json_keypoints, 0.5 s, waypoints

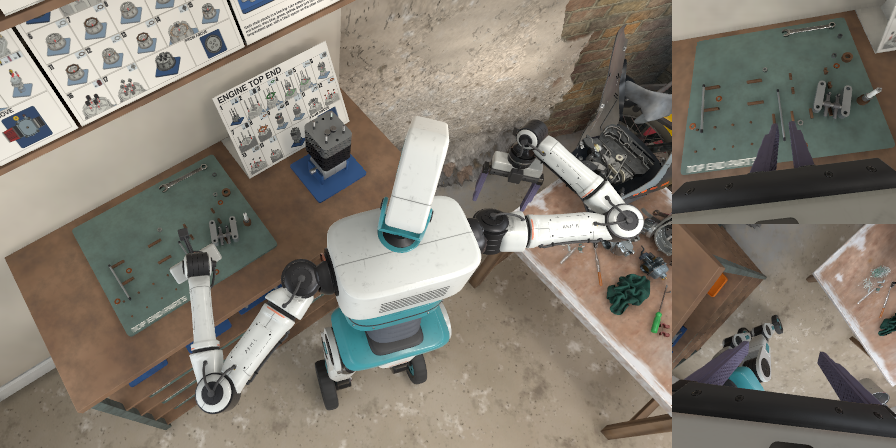R 196 -388 179, -18 10 -98, -50 -87 0, 128. L 282 515 97, 47 17 -87, 34 -94 0, 19. Base. Camera -367 295 1465, 43 -14 -89, -27 -96 2
{"right": {"points": [217.1, -400.2, 296.4, 232.7, -323.8, 178.9, 159.0, -452.1, 178.9]}, "left": {"points": [224.9, 495.0, 201.4, 288.1, 496.5, 97.6, 274.9, 533.4, 97.4]}, "base": [0.0, 0.0, 0.000]}

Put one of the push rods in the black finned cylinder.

{"right": {"points": [217.4, -400.3, 296.6, 233.0, -323.9, 179.1, 159.2, -452.2, 179.1]}, "left": {"points": [219.2, 499.0, 153.1, 282.3, 501.1, 49.1, 268.7, 537.9, 49.0]}}
